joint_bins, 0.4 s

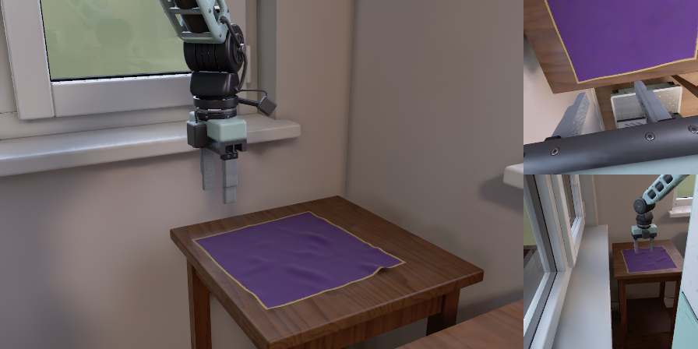R joints -26 54 13 82 -15 46 41, 711 215 123, 0 0 -100, 6 -100 0, 64. Torso joints 637. Camera 410 -506 398, 44 84 -31, 88 -47 0

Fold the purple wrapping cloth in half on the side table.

127 132 128 124 128 129 127 149 128
